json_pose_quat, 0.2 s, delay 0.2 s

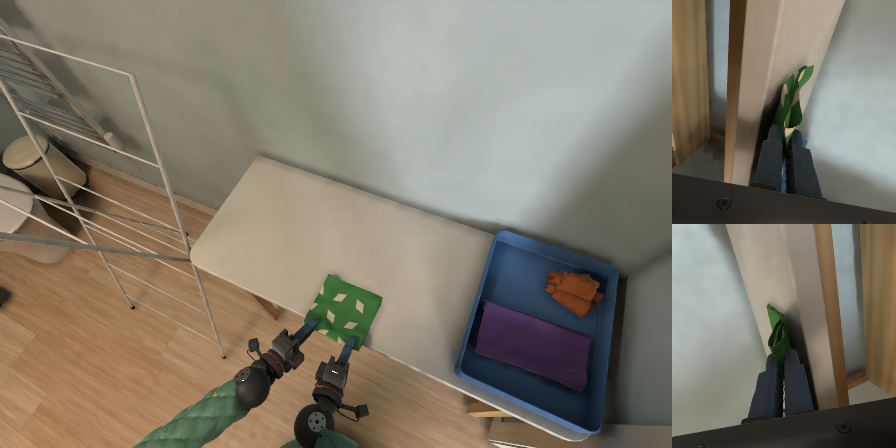R 502 64 30, 95 4 -32, -32 0 -95, 4. L 503 173 31, 92 -24 -30, 31 1 95, 6. Base. Camera 368 -44 953, 41 27 -87, 43 -90 -8
{"right": {"position": [0.502, 0.064, 0.030], "rotation": [0.426, -0.583, 0.564, -0.401], "gripper": 0.004}, "left": {"position": [0.503, 0.173, 0.031], "rotation": [0.482, 0.618, 0.520, 0.340], "gripper": 0.006}, "base": [0.000, 0.000, 0.000]}

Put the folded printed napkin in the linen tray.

{"right": {"position": [0.509, 0.063, 0.066], "rotation": [0.371, -0.618, 0.602, -0.343], "gripper": 0.000}, "left": {"position": [0.511, 0.173, 0.066], "rotation": [0.430, 0.649, 0.562, 0.279], "gripper": 0.007}}
